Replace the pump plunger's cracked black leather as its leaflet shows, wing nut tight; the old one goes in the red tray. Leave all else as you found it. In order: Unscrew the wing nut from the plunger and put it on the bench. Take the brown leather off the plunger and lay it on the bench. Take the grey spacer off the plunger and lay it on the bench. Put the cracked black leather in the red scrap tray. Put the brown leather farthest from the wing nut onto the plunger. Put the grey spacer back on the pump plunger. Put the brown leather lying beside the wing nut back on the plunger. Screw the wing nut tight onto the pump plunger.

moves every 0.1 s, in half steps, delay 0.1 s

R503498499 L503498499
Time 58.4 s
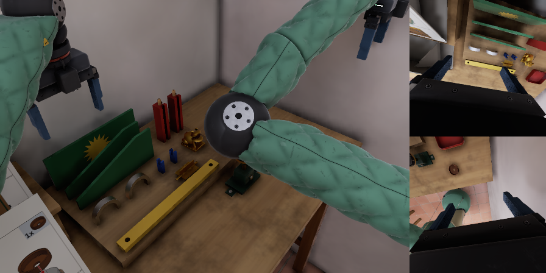C540 R601584430500600500563500577110e517584357 L436595375500600500563500578110e437589258

R503494499 L503492499
R501482498e496498498 L503482499e503492511
R501468498e496482498 L504468497e502476510
R504456497e496472500 L504456497e503466511
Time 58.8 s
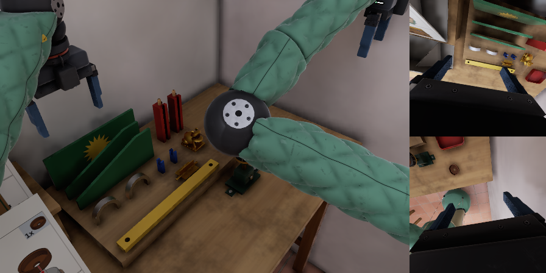C540 R601582430501600500563500577110e517583357 L436593375500600499563500578110e437588258

R504448497e497468501 L502446496e504462514
R503446499e497466501 L503446499e506460514
R503452499e497470501 L502452501e504462514
R503456499e496470500 L503454499e504464514
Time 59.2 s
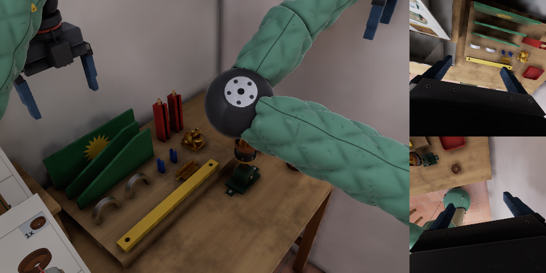C540 R601571430501600500563500577110e517573357 L436582375500600500563500578110e437578259

R501456498e496472500 L501456498e503464511
R501456498e496472500 L501456498e503464511
R503456499e496470500 L504454497e503464511
R503452499e497468501 L504452497e503462511
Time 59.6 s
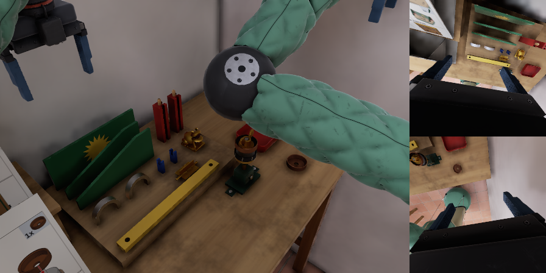C540 R601562430501600500563500577110e517564357 L436572375500600500563500578110e437569259

R504454497e496470500 L503454499e504464514
R504460497e496474498 L503460499e502466513
R503470499e494480499 L503470499e502472510
R501484498 L501482498
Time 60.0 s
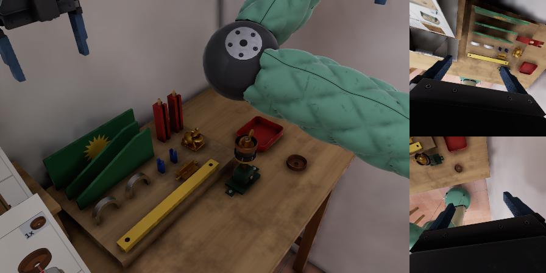C540 R601552430501600500563500577110e517553357 L436563375500600500563500578110e437558258

R501494498
hold
hold
hold
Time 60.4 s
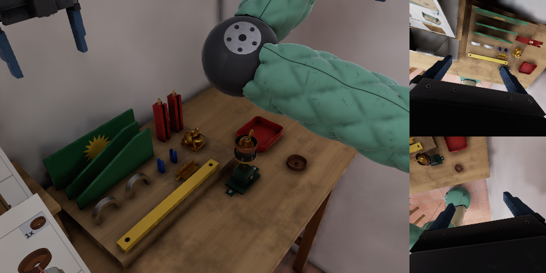C540 R601552430501600500563500577110e517552357 L435563375500600500563500578110e437557258

R504474497e500490496 L523506503500500500460e504496509
R504448497e506466489 L545520510500500500460e504484505
R504424497e511442483 L567532515500502500460e509468505
R505410496e516430479 L580540519502502501471e515456506
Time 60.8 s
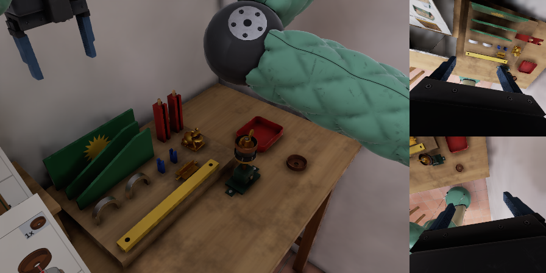C540 R601545430501600500563500577110e518547356 L442566377500600499563500577083e437554257

R504398497e522420475 L587546523e519452512
R504400500e526420475 L585548522e516480526
R503398504e529418475 L586552525e513512541
R500400504e535418473 L587554528e512528547
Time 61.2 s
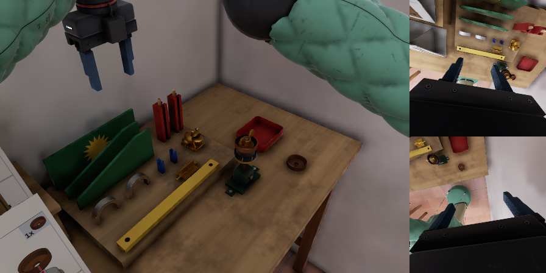C540 R602521430501600500563500577110e526522349 L463579383499600500564501577064e440546260

R501404503e537422472 L588552526e512528547
R503412499e536430474 L591550521500502500500
R505438496e525454482 L587546519
R503460495e515474490 L588550521
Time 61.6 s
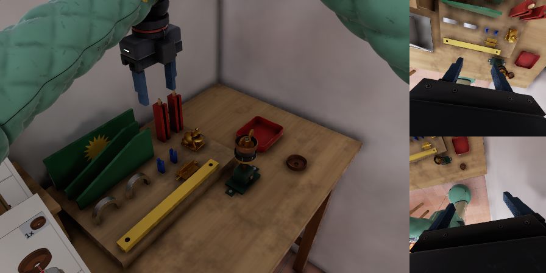C540 R602503430501600500563500577110e534505342 L482591388499600500564501576064e443549268

R501482498e503496499 L582550525
L584550526501502498500
L582548525
L582546520
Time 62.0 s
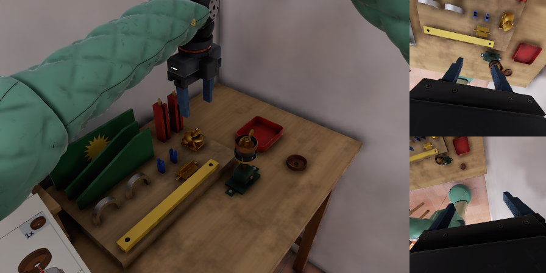C540 R601501431501600500563500577110e535503341 L498601393500600500565500576064e446553276

L586550521
L582546520500502500500
L577544520
L569540518
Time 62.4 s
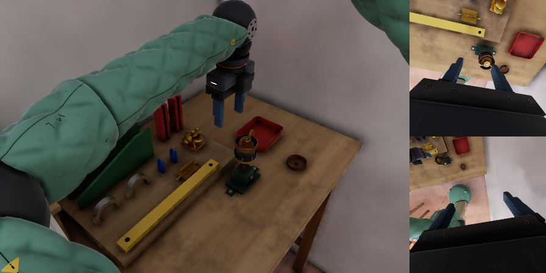C540 R602501431500600500563500577110e536503341 L517612399499600500566501575064e453558288

L551528511
L532516503
L516506499
R501496494 L508500497
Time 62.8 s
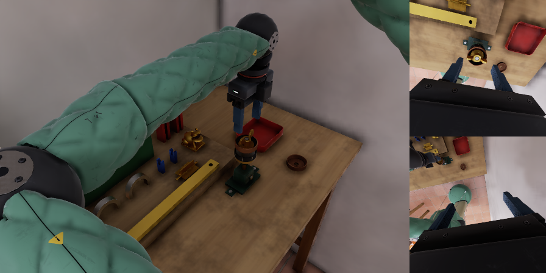C540 R602501431500600500563500577110e535503341 L526619402500600500566501575064e457561295

hold
hold
hold
hold
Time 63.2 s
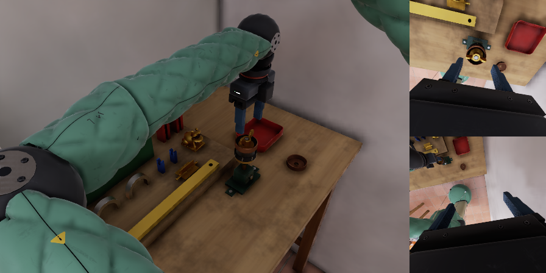C540 R602501431500600500563500577110e535503341 L527619402500600500566500575064e458561296

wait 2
R501494494 L500494496
R500492491 L501494494
L501494494
hold
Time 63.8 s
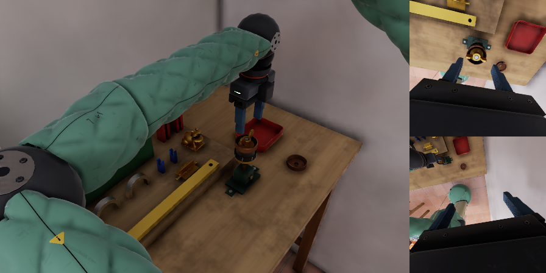C540 R602500430500600500563500577110e535503341 L527619401500600500566500575064e458561296

hold
hold
L501504507
L500514521
L501526532
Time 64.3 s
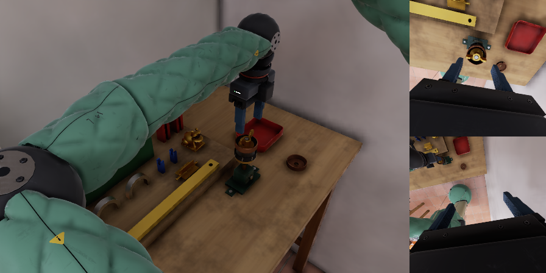C540 R602500430500600500563500577110e535503341 L527619402500600500566500575064e458562296

L500534534e521524529
L500534521
L498524504
L499512484
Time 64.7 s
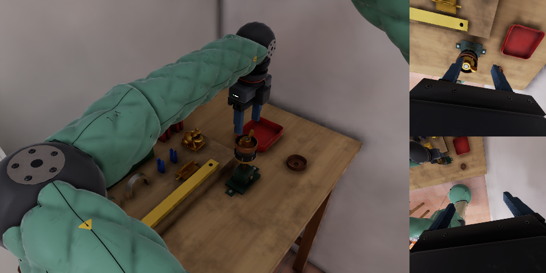C540 R602501430500600500563500577110e535503340 L527627409500600499566501575064e461566301

L503502472
L512498464
L527496462
L545496470
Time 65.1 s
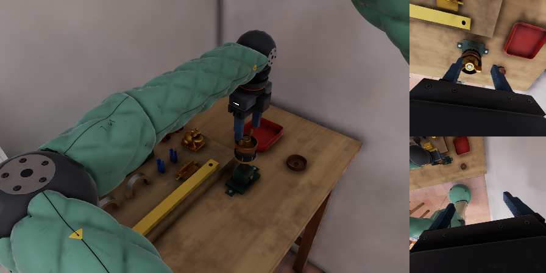C540 R601500430501600500563500577110e535503340 L528629404500600500566500575064e459565298

L555494486
L553494512
L535496536
L510498550
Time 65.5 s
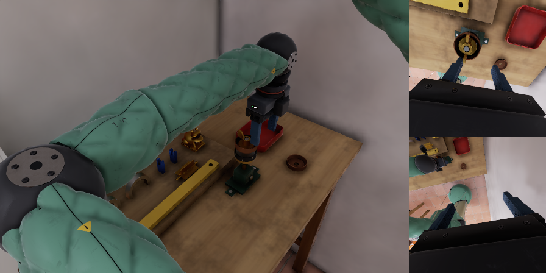C540 R602500430500600500563500577110e535503341 L539628404499600500566501575065e464565304

L483498554
L460496542
L443496522
L443496493
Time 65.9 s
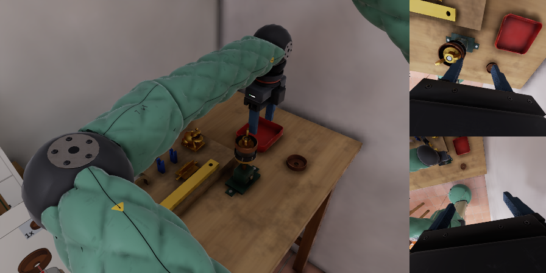C540 R602501430500600500563500577110e535503340 L534628414500600499566501575064e466567306

L456496468
L480496449
L502494440
L529494445
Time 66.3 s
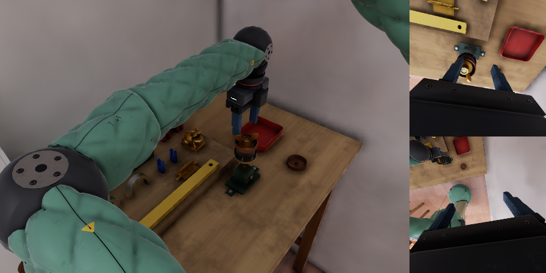C540 R602500430501600500563500577110e535503340 L526628407500600500566500575064e459566298

L550496461
L559496486e518502521
L555496511e532502535
L539496534e536508539
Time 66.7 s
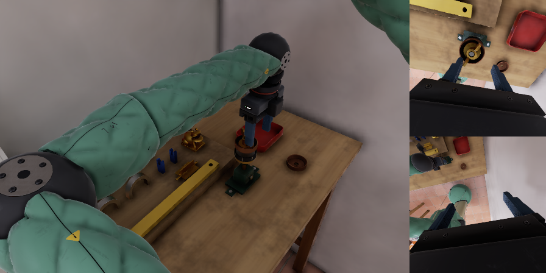C540 R602500430500600500563500577110e535503341 L536628402500600500566500575065e462565302

L515496549
L485494553
L460496547
L444496520
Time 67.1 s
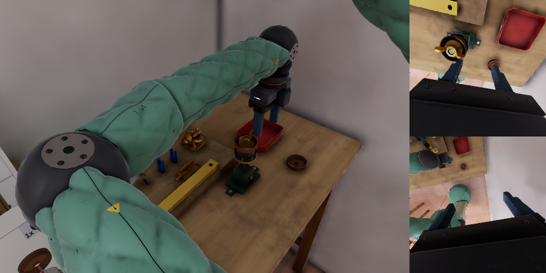C540 R602501430500600500563500577110e535503340 L538628411500600499566501575065e467565307

L441494496
L452494470
L471494451
L499494441
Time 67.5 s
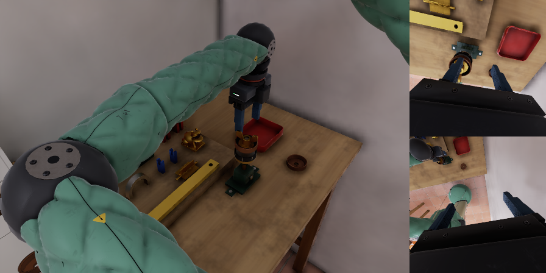C540 R602500430501600500563500577110e535503340 L527627412500600500566500576064e463566302

L526494441
L549496458
L559496481
L555496511
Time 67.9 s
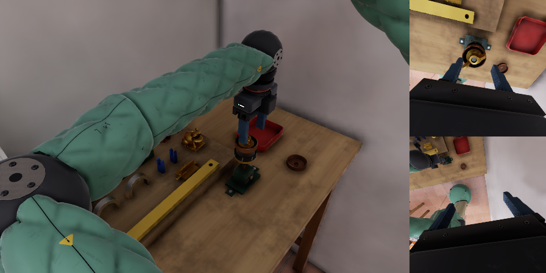C540 R602500430501600500563500577110e536503341 L531627401500600500566500575065e459565298

L543496534
L518498548
L493498553
L466498543
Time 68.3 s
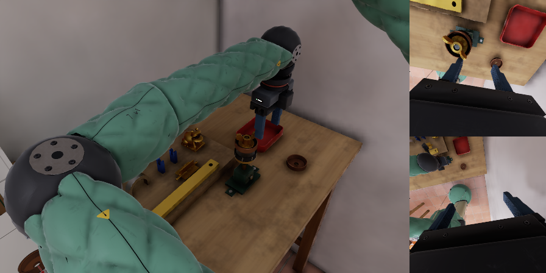C540 R602501430500600500563500577110e535503340 L539627409500600499566501575065e467566307

L448496527
L440496502e482508484
L449498477e470506471
L472498454e468504467
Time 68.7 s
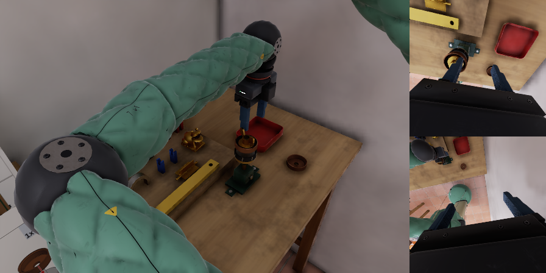C540 R602501430500600500563500577110e535503340 L530627414500600499565500576064e465566305

L495498441
L525496443
L547494454
L559494479
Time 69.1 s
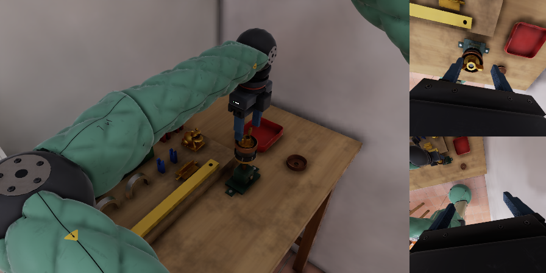C540 R602500430501600500563500577110e535503340 L530627402500600500566500575064e459565298

L558494506
L542496531
L522496548
L494496554
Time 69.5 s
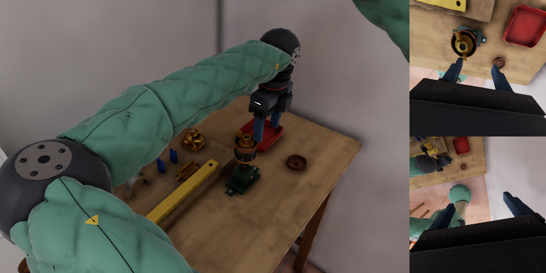C540 R602500430500600500563500577110e535503341 L539627404499600500566501575065e464564303

L468494549
L447496528
L441496505
L451496477
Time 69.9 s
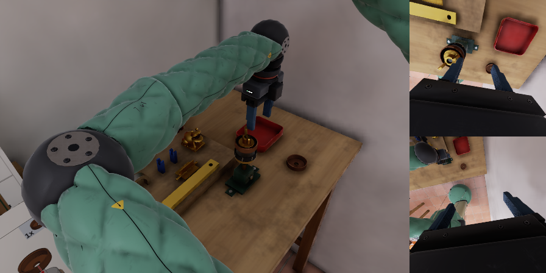C540 R602501430500600500563500577110e535503340 L534626415500600499566501575064e467566307

L467496455
L493496444
L518496444
L531498462
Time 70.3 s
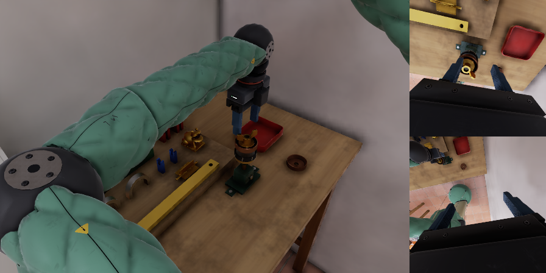C540 R602500430501600500563500577110e535503340 L527626406500600500566500575064e459565298

L528500481
L497502489
L471504487e484508483
L473512488e487512486
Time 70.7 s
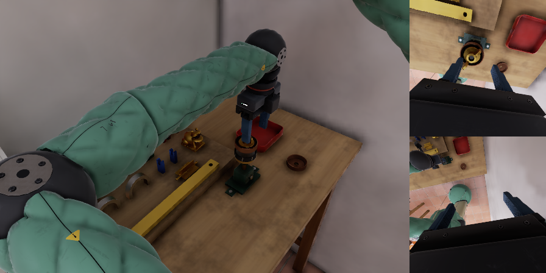C540 R602501430500600500563500577110e535503340 L530627402499600500566500575064e459565298

L490518493
L499514497
hold
hold
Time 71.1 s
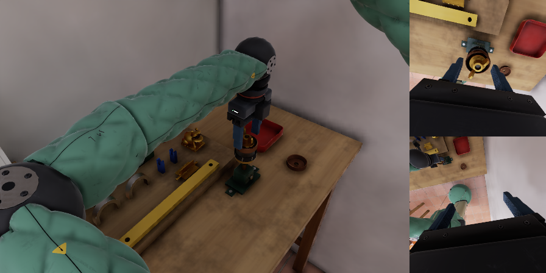C540 R601500430501600500563500577110e535503341 L526630401500600500566500575064e457567296

L502498496500500500460
L500498496500500500460
L500498496500500500460
L499496497500500500460
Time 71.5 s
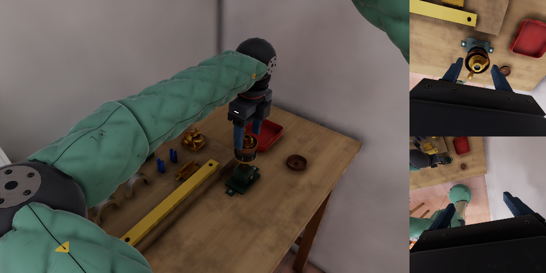C540 R602500430500600500563500577110e535503340 L527631401500600500566500575046e457567296

L501496498500500500465
hold
hold
hold
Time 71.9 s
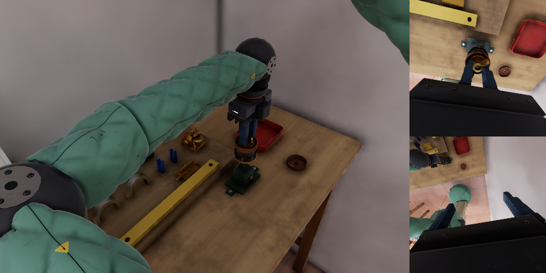C540 R602500430500600500563500577110e535503341 L527631401500600499566501575021e457567296

L502492496
L502488496
L503480499
L501476498
L502470496
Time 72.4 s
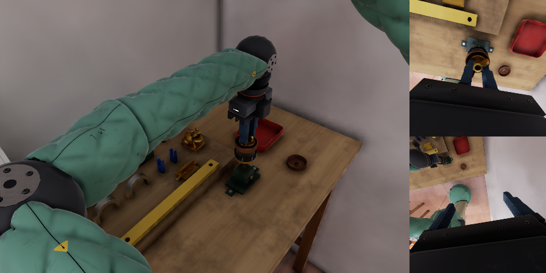C540 R602500430500600500563500577110e535503340 L527629401500600499566501575021e457566296

L502468496
L502478496
L499490497
L499496497
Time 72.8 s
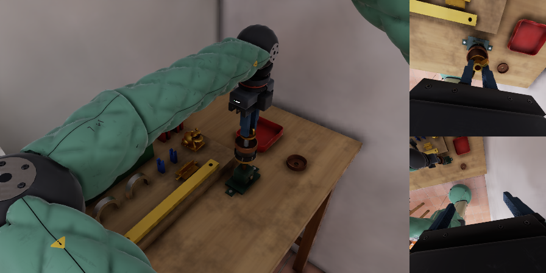C540 R602500430500600500563500577110e535503340 L527624401500600500566500575021e457563295

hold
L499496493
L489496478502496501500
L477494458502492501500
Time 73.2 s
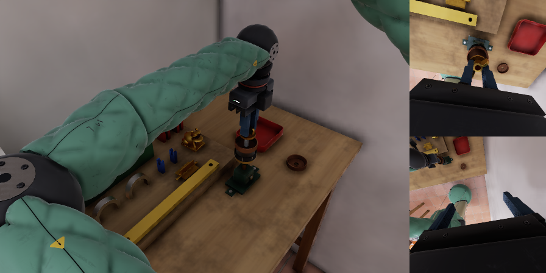C540 R602501430501600500563500577110e535503340 L527624400500600499566501575021e457563295

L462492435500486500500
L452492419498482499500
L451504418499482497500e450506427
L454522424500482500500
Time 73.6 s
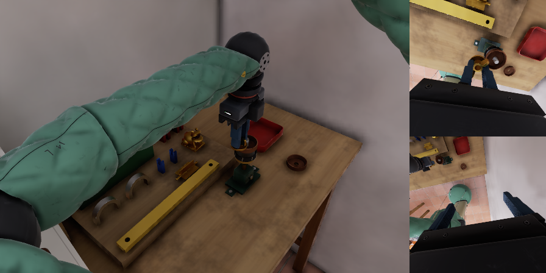C540 R602500430500600500563500577110e535503340 L519623388499600500558500582021e448562283

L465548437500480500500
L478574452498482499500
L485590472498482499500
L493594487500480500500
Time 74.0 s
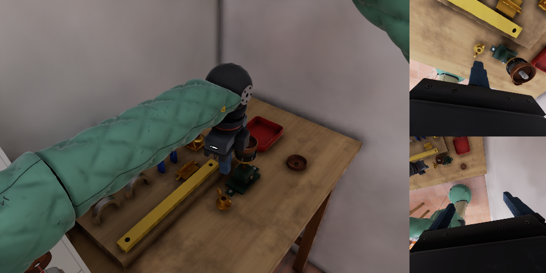C540 R602500430500600500563500577110e536503341 L511634374500600500546500589000e440567270

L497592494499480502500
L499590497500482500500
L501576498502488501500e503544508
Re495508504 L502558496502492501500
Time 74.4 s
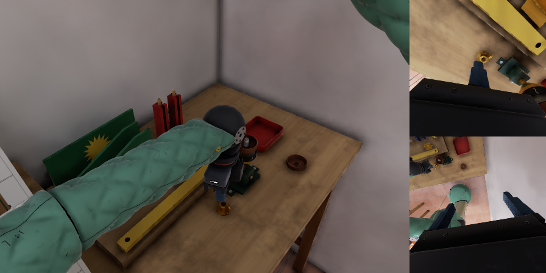C540 R602500430501600500563500577110e535503341 L509655373500600499532500595000e439579270

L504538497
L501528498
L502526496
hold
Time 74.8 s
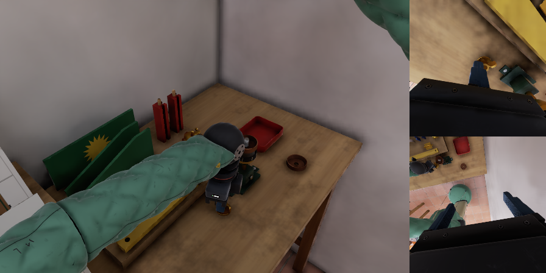C540 R602500429500600500563500577110e535502340 L509663373499600501528499596000e439581271

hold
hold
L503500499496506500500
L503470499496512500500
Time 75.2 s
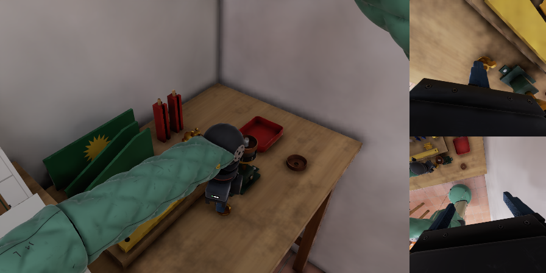C540 R601500430501600500563500577110e535503341 L509663373500600502528499596000e439582270

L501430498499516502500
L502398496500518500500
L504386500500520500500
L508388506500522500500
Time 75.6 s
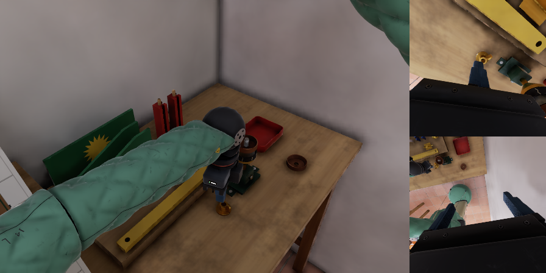C540 R601501430501600500563500577110e536503340 L509650373500600500539500592000e439575270

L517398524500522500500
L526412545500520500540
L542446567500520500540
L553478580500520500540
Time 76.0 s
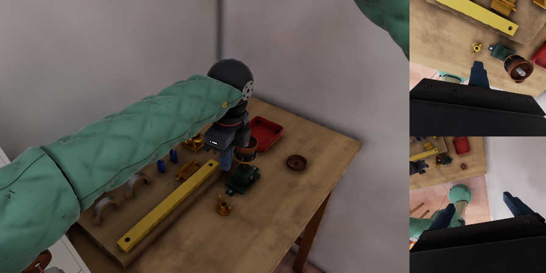C540 R602500430501600500563500577110e536503340 L513628379500600500553500584000e442564274

L559498585500518500540e557510589
L554508582500514500537e558510583
L535522554502508501500e540522557
L513534523502502501500
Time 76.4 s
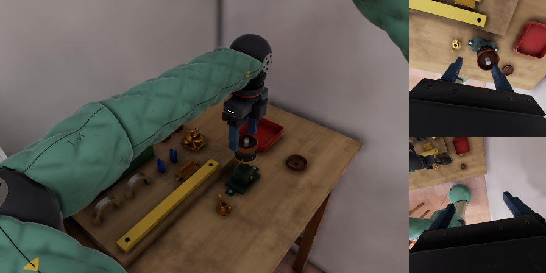C540 R602501430500600500563500577110e536503340 L525627397500600499564500576076e455564292

L501534503
L500524496502500501460
L502512496502500501460
L503504499500500500460
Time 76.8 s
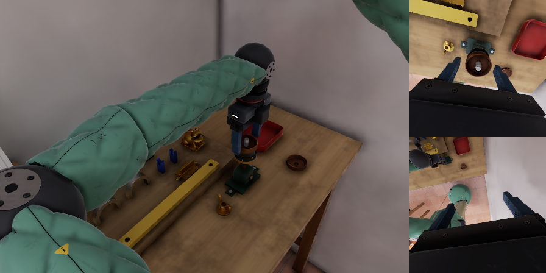C540 R601500430501600500563500577110e535503340 L526634400500600500565500576075e456568296

R504498497 L503500499500500500460
L501500498500500500490
L499500497501500498490
L499500497501500498490
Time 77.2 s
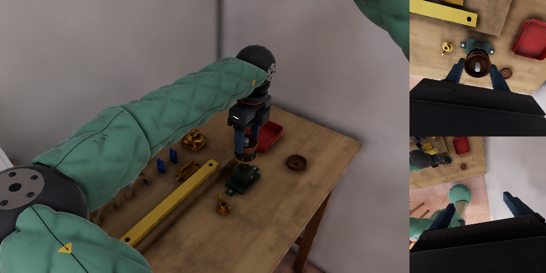C540 R602500430500600500563500577110e536503340 L527634401499600499565501576057e457568296

hold
hold
hold
hold
L500478496
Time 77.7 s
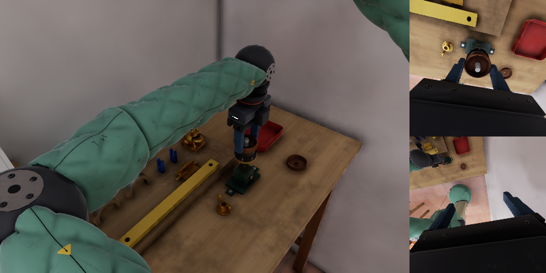C540 R602501430500600500563500577110e536503340 L527634401500600500565500576057e457568296

L500456496
L500448496
L500458496
L500474496
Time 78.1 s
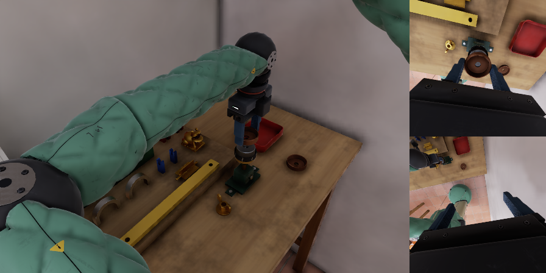C540 R602500430500600500563500577110e536503340 L526627401500600500565500576057e457565295

hold
hold
hold
hold
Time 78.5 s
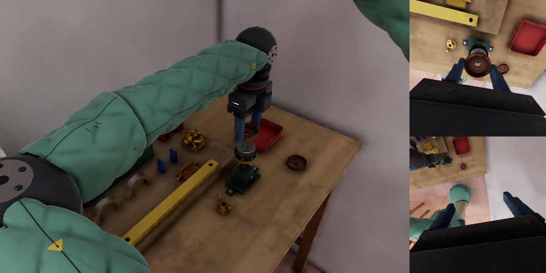C540 R602501430500600500563500577110e536503340 L526625400500600500565500576057e457564295

L504496475
L506494449
L509494423
L512496405
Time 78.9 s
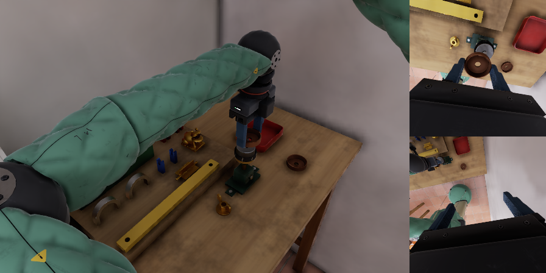C540 R602501430500600500563500577110e536503340 L527624393500600500565500576057e454563292

L511502397
L511514402
L509542419e471522460
L508568437
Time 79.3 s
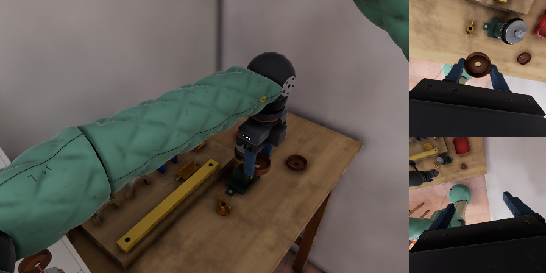C540 R602500430500600500563500577110e536503340 L530627372500600501565500576057e446563280

L506584458
L503592477
L504594488
L504592493
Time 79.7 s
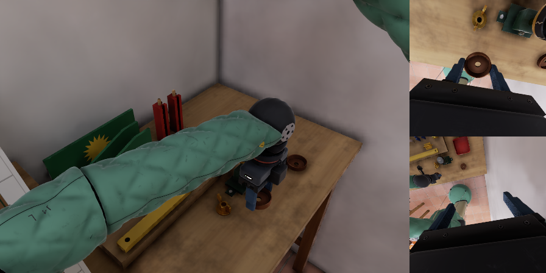C540 R602501430501600500563500577110e536503340 L531646365500600500565500576057e443572276

L503578495
L500562496e499540502
L499548497e501530503
L498534499
